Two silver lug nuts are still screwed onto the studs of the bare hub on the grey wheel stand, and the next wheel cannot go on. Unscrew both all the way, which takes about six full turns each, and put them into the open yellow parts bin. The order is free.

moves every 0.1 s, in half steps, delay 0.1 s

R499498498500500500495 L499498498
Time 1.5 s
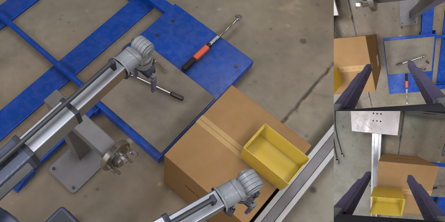C565 R561874337500600500426500568080e539811324 L482874451500600500426500568080e465811433

R492498505503506501500 L488498500
R482498513505514504491 L473498503500496500500
R460496530512528511500 L442498506500492500500
R437492547519546519495 L411498505500488500500
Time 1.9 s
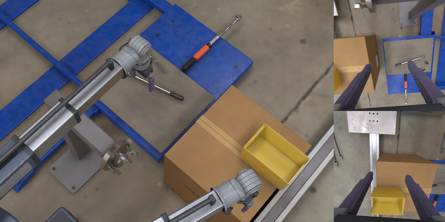C565 R559874339498600502431497572071e538811325 L479874452500600500425500567080e463811433

R415486561524562530500 L381498502500486500500
R400478573525574539496 L360498496500482500500
R393468577523578547500 L354498490500480500500
R392460576520578554495 L354498486500480500500
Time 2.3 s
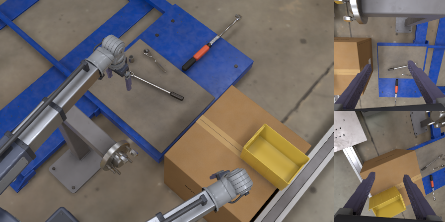C565 R542872351482596522471474592062e532811325 L455874452500600500419500558080e443811432

R393450570515576561500 L356498482500480500500
R391442564511574566496 L356498478500480500500
R392434557507568571500 L361498472501480502500
R390426555503564576495 L365498467501480502500
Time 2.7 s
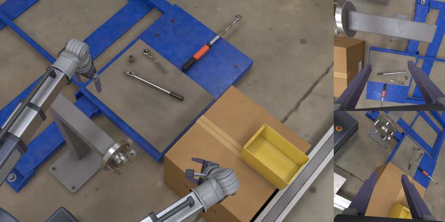C565 R520862365463581545533466588053e524811324 L426874448501600500411501546080e417811427

R394418550497558582500 L373498460501480502500
R397412544493552587496 L378498454498480501500
R403404533488544590500 L381498447498480501500
R406398527484538595495 L384498441500480500500
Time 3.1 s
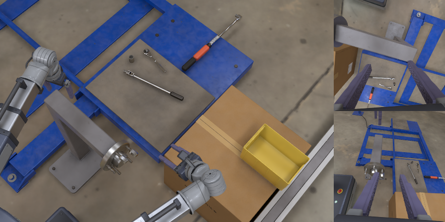C565 R499847375445556561575501567044e515811322 L401874440501600500406501533080e395811418

R409394517481530597500 L390498435501480502500
R411388509478524599496 L397498430499480503500
R423390499477514595500 L411498434499482503500
R435396491476506589495 L424498437500484500500
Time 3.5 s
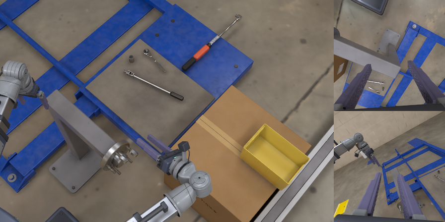C565 R481826378431524568567558547035e506811321 L379874427500600500402500520080e376811404

R453418489480502569500 L445498450500486500500
R470444490487500546500 L464498466
R484466494493498526500 L481498481499496503500
hold
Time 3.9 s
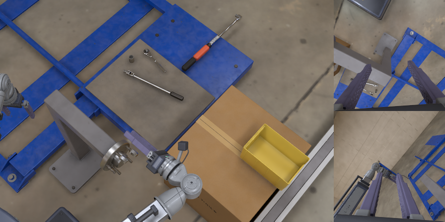C565 R473813376426502568536586537030e499811319 L369874418501600500401501512080e366811393

hold
hold
hold
R500498500500500500500
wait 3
L500500500
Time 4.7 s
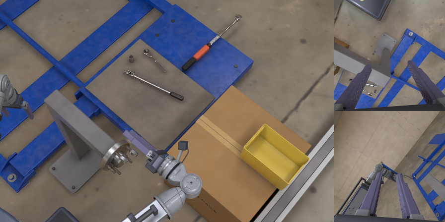C565 R472811376426500567534587537030e499811319 L369874417500600500401500512080e366811393

R502502499 L500502500
R502510499e500512500 L500510500e498512501
R500518500e500520500 L500518500e498520501
R500526500e500528500 L500526500e500528500
R500532500e500536500 L500534500e500536500
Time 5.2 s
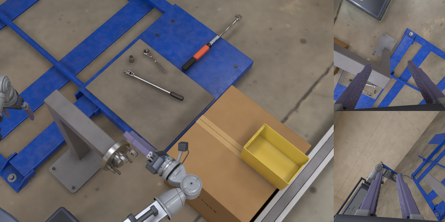C565 R472814376426500567534587537030e499813319 L369877417500600500401500512080e366813393

R500540500e500542500 L500542500e500542500
R500548500e499546498 L500548500e500546500
R500554500e499548498 L500554500e500548500
R502560499e499548498 L500560500e500548500
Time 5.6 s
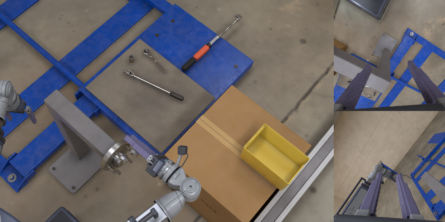C565 R472821376426500567534587537030e499821319 L369884417500600500401500512080e366821393

R502558499e499548498 L500560500e500548500
R500554500e499548498 L502560499e500548500
R500552500e499548498 L502562499e499548498
R500550500e499548498 L500560500e499548498
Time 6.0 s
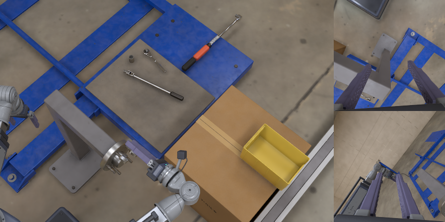C565 R472834376426502567535587536030e499831319 L369895417500600500401500512080e366831393

R500550500e499548498 L500560500e498548501
R500550500e499548498 L500560500e500548500
R500552500e499548498 L500560500e499548498
R499552498e499548498 L500558500e499548498
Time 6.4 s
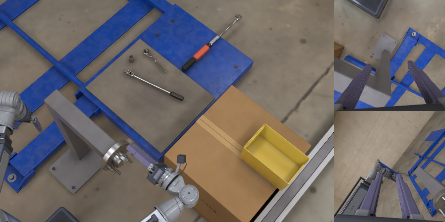C565 R472844376426501567534587536030e499841319 L369905418500600500401500512080e366841393

R499552498e499548498 L500560500e499548498
R502552499e499548498 L499560498e499548498
R502552499e500548500 L499560498e499548498
R500554500e500548500 L500562500e500548500
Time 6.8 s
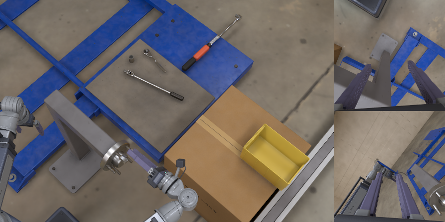C565 R473854376426502567535587536030e499851319 L368915417500600500401500512080e366851393

R500552500e499548498 L502562499e500548500
R500548500e500548500 L502558499e500548500
R500550500e500548500 L500558500e500548500
R500550500e499548498 L500558500e498548501
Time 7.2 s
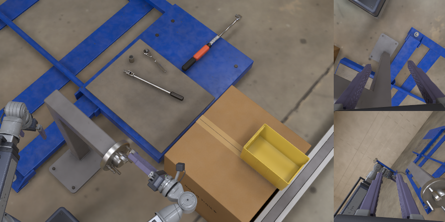C565 R472863376426501567534587536030e499861319 L369925417500600500401500512080e366861392

R500554500e500548500 L500562500e498548501
R500552500e500548500 L500560500e500548500
R500550500e499548498 L500558500e500548500
R500550500e500548500 L500560500e500548500
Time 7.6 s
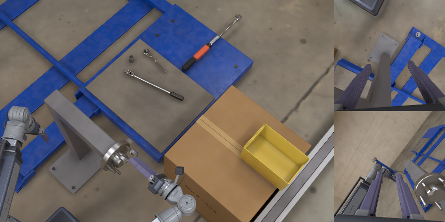C565 R472874376426502567535587536030e499871319 L369935417500600500401500512080e366871393

R502552499e499548498 L500560500e500548500
R502552499e499548498 L500560500e500548500
R500552500e499548498 L500560500e500548500
R500550500e499548498 L500560500e500548500
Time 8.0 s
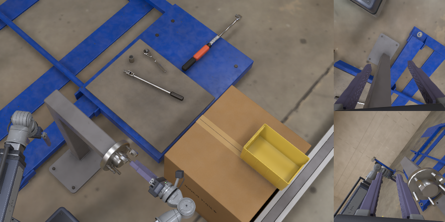C565 R473884376426502567535587536030e499881319 L368945417500600500401500512080e366881393

R500552500e499548498 L500560500e500548500
R500552500e499548498 L500560500e500548500
R500548500e499548498 L500556500e500548500
R500542500e499548498 L500550500e500548500
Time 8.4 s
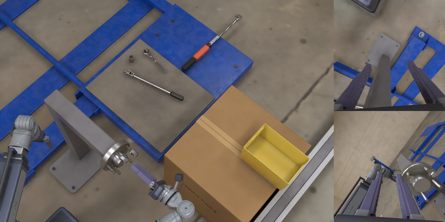C565 R472894376426502567535587536030e499891319 L368955417500600500401500512080e366891393

R500534500e499542498 L500540500e500542500
R499524498e499530498 L502528499e500530500
R499514498e499518498 L502516499e500518500
R502508499e499510498 L500508500e500510500
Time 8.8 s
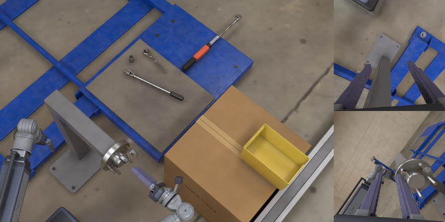C565 R472900376426500567534587537030e499900319 L369963417500600500401500512080e366900393

hold
R500498500
hold
hold
hold
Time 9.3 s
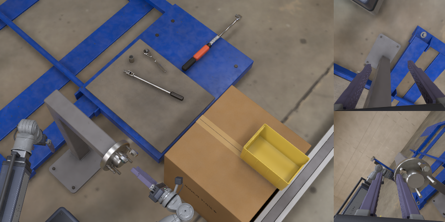C565 R472901376426500567533587537030e499901319 L368963418500600500401500512080e366901393

R500504500 L500504500
R500518500e500520500 L500518500e499520498
R500536500e500536500 L500536500e499536498
R502548499e500546500 L502548499e499546498
R502550499e500550500 L502550499e499550498
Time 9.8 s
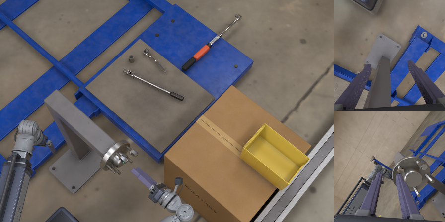C565 R472904376426500567534587537030e499904319 L368967418500600500401500512080e366904393

R500542500e500546500 L500544500e500546500
R500528500e499530498 L500530500e498530501
hold
hold
